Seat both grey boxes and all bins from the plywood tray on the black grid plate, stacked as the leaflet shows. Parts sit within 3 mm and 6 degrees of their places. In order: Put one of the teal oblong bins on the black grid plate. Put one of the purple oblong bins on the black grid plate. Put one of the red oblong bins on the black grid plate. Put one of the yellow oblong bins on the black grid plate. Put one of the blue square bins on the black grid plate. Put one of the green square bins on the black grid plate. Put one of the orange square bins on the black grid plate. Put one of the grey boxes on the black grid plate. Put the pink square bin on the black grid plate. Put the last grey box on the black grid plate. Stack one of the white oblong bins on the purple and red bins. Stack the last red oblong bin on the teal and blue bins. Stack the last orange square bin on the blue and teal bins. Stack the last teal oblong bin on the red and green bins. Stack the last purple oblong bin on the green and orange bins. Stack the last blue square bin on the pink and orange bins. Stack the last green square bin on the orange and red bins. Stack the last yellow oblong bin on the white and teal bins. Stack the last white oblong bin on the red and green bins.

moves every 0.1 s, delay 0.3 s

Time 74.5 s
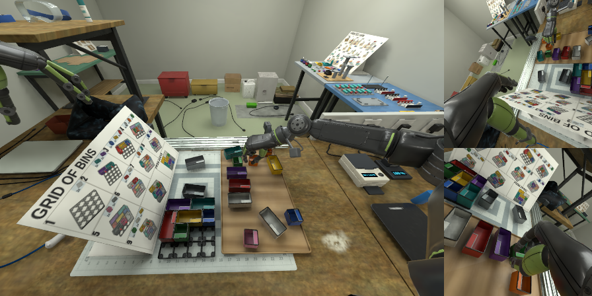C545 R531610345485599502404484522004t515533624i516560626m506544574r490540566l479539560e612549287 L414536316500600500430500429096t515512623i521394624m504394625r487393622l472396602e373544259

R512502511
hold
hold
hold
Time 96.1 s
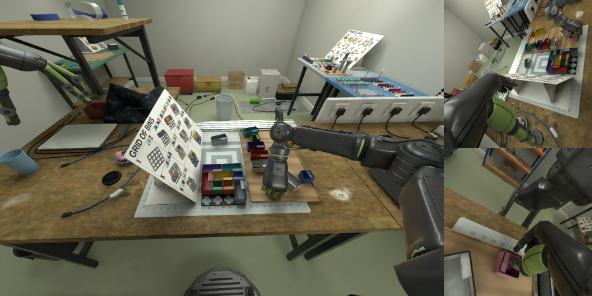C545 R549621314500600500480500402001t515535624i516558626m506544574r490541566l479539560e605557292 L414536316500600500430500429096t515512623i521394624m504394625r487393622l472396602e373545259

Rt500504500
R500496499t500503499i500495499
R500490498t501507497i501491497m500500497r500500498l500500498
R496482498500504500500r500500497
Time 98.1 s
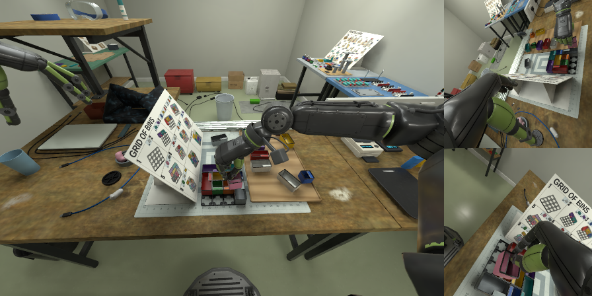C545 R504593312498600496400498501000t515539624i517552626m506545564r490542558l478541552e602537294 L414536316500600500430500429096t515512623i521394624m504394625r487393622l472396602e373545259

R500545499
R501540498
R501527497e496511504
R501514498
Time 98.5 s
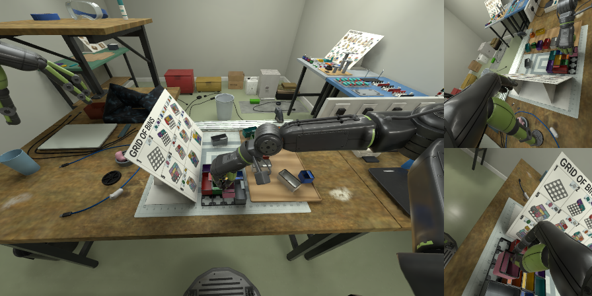C545 R502608312496600496401497510000t515539624i517552626m506545564r490542558l478541552e599539296 L414536316500600500430500429096t515512623i521394624m504394625r487393622l472396602e373545259

hold
hold
hold
hold
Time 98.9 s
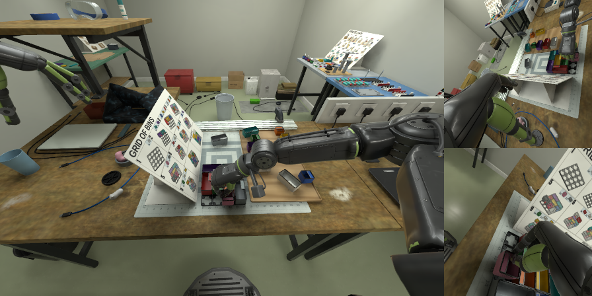C545 R501618312496600497401497510000t515539624i517552626m506545564r490542558l478541552e597545298 L414536316500600500430500429096t515512623i521394624m504394625r487393622l472396602e373545259

R504501504
R506503508
R505504507
R503503502
R502503500
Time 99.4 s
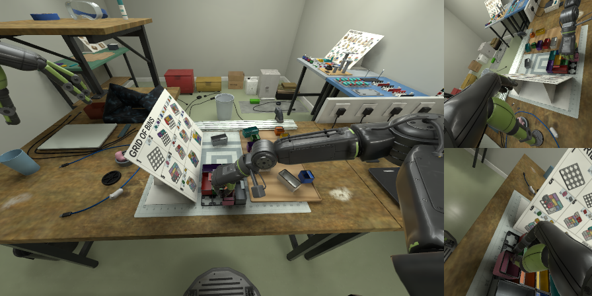C545 R502619313496600497401496510000t515539624i517552626m506545564r490542558l478541552e597545298 L414536316500600500430500429096t515512623i521394624m504394625r487393622l472396602e373544259

R501504499
hold
R501501499
hold
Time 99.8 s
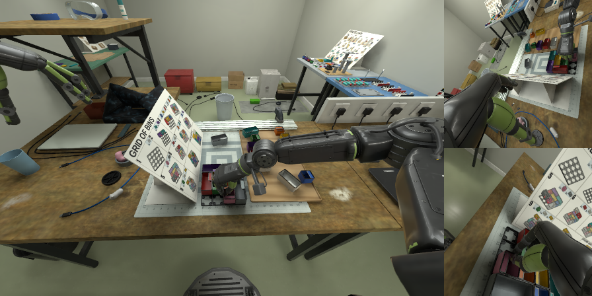C545 R503620315496600497401496510000t515539624i517552626m506545564r490542558l478541552e598547298 L414536316500600500430500429096t515512623i521394624m504394625r487393622l472396602e373545259

hold
Rt501504499i501496499
R501499499t500499500i500499500
R501498499t500498500i500502500
R501498499t500496500i500504500
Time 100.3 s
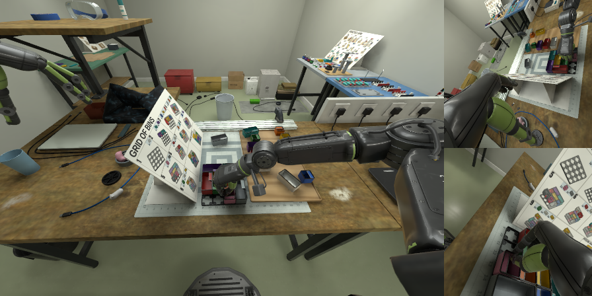C545 R503621315496600497401496510000t515540624i517552626m506545564r490542558l478541552e598548298 L414536316500600500430500429096t515512623i521394624m504394625r487393622l472396602e373545259

R502498499t500494500i499511500m500499502r500500502l500500502
R503496499m500499505r500499505l500499504
R503488499t500498500i499506499m500499507l500498504
R502480499r500500503l500500503
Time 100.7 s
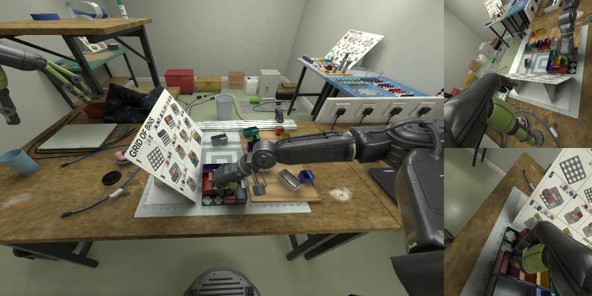C545 R503621315496600497401497510000t515536624i517552626m506545564r489542558l478541552e598547298 L414536316500600500430500429096t515512623i521394624m504394625r487393622l472396602e373545259

R499471503500503501500m500500505r500500502l500500502e503484497
R498466510500506501500i500499500m500500502r500500502e499480498
R498474523500512501500m500500502r500500502l500500501
R499486536501517501500r500500502
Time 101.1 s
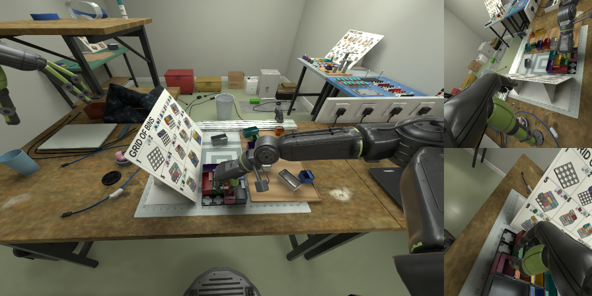C545 R504615315496600497401496510004t515533624i516561626m506543571r490541563l478540557e599546297 L414536316500600500430500429096t515512623i521394624m504394625r487393622l472396602e373545259

R498494546501521502500l501500501
R496498550502524502500r500499501
R496503551502526502500e480493510
R496505550503526502500l500499501e477495511
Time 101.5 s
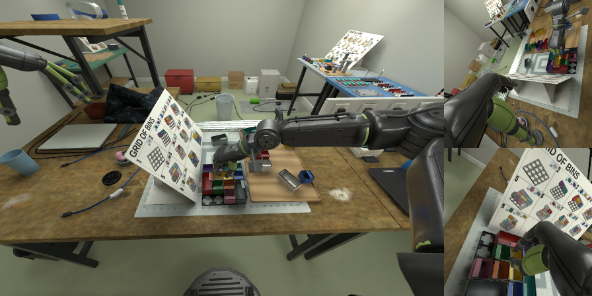C545 R503606327494600499405495530003t515533624i516560626m506543574r490541565l478540558e598539297 L414536316500600500430500429096t515512623i521394624m504394625r487393622l472396602e373545259

R497505550503526501500e475501512
R498505550503526501500e475507512
R497506551503527501500e471512513
R495508551504527501500e465515514
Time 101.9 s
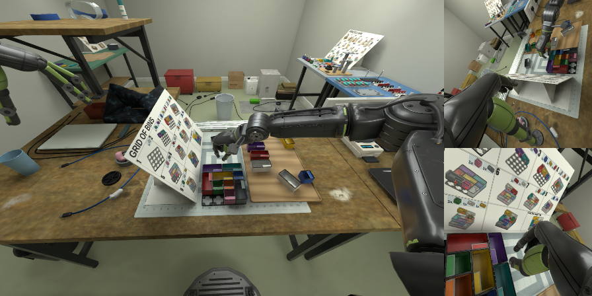C545 R501608350492600504423491563003t515533624i516560626m506543574r490540566l479540559e590537301 L414536316500600500430500429096t515512623i521394624m504394625r487393622l472396602e373545259

R495510553504526501500e460516513
R497511553504525500500
R499509543503521500500
R499505529502515500500
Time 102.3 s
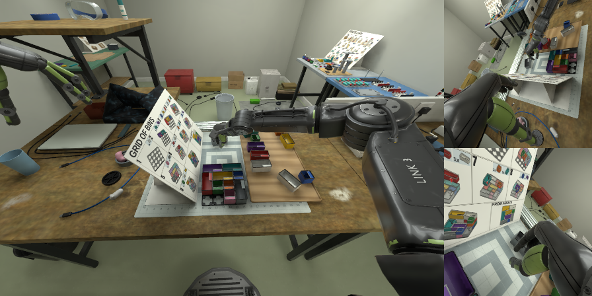C545 R499611372493599510453488587003t515533624i516560626m506543574r490540566l478539559e578541306 L414536316500600500430500429096t515512623i521394624m504394625r487393622l472396602e373545259

R501502514502508500500
hold
hold
hold
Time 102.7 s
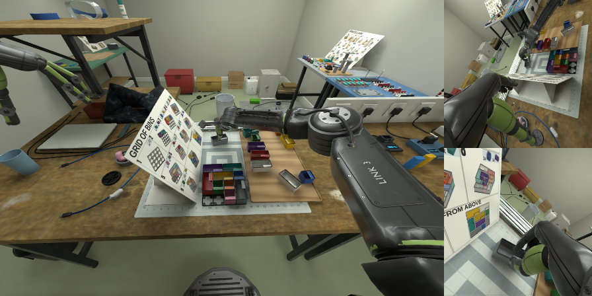C545 R498614389496599514478485596003t515533624i516560626m506543574r490540566l478539559e563548309 L414536316500600500430500429096t515512623i521394624m504394625r487393622l472396602e373545258

R501509498
R502518497
R502520497
R501514498
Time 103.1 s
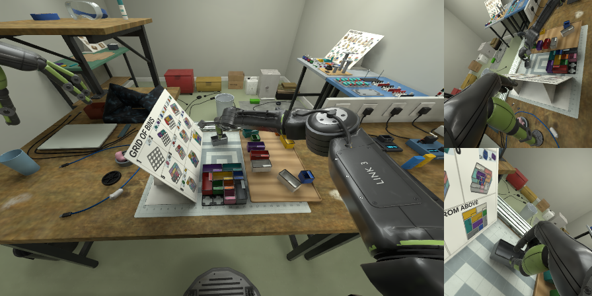C545 R499614390496599515479484596003t515533624i516560626m506543574r490540566l478539559e562548310 L414536316500600500430500429096t515512623i521394624m504394625r487393622l472396602e373545259

R501507498
hold
R501499499
hold
